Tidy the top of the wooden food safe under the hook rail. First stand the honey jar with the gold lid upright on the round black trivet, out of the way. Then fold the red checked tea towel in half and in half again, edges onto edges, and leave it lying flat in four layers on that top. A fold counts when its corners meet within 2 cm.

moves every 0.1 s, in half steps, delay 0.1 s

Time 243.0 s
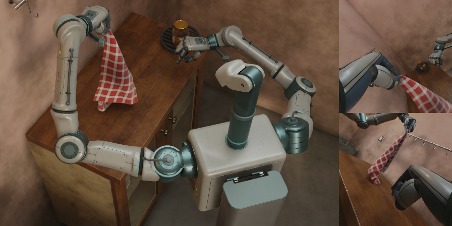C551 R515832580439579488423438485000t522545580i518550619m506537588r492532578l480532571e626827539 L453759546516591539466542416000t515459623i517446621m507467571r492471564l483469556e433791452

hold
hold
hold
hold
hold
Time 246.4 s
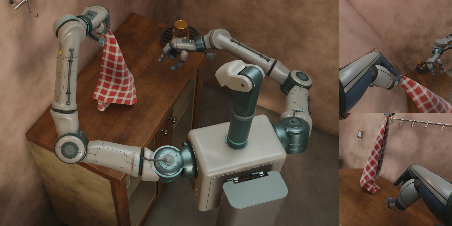C551 R500829575442576471419448526020t515518622i515571623m506536587r492532578l481532571e621820542 L453759546516591539466542416000t515459623i517446621m507467571r492471564l483469556e433791452

R466498487474516493500t500499499i500496499m500500499r500500499
R466498487474516493500t500506498i501490499m500499497r500499497l501500498
R468500488474516493500t500503500i500501500m501500500r499500500l501500500e484480507
R468502488474516493500m500500501
R469502486474516493500r500500501
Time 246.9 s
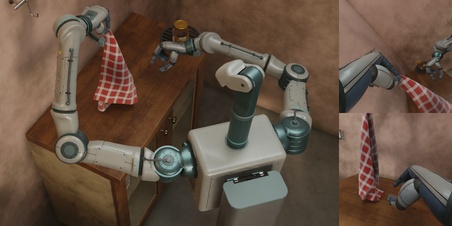C551 R492828571441571461421461547011t515524621i515565623m506536585r492531577l482532570e617815544 L453759546516591539466542416000t515459623i517446621m507467571r492471564l483469556e433791452

R469500489475516495500
R471504487475516495500
R473506486475516495500
R475508487477514496500
R477508488477512496500
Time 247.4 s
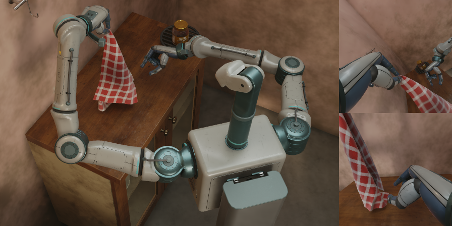C551 R483829567439564453428479566013t515525622i515570623m506536587r492531578l482532571e612806545 L453759546516591539466542416000t515459623i517446621m507467571r492471564l483469556e433791452

R478508489480512495500
R481508489483512494500e483478501
R483508490484510495500 Le500498500
R485508491485508498500
R490506494489506498500
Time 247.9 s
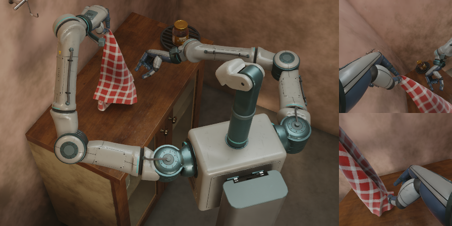C551 R478831564436557449435496576013t515525622i515570623m506536587r492531578l482532571e608801546 L453759546516591539466542416000t515459623i517446621m507467571r492471564l483469556e433791452

hold
hold
R498500499500500500500
R498500499
hold
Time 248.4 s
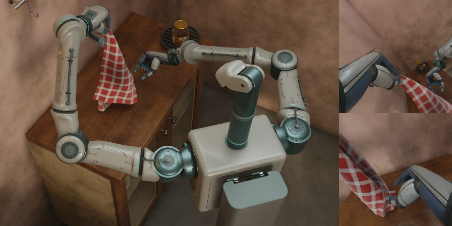C551 R476832563435555448437500578013t515525622i515570623m506536587r492531578l482532571e606800546 L454759546516591539466542416000t515459623i517446621m507467571r492471564l483469556e433791452

L500500500
hold
hold
R498502499
R492504498
R485506493
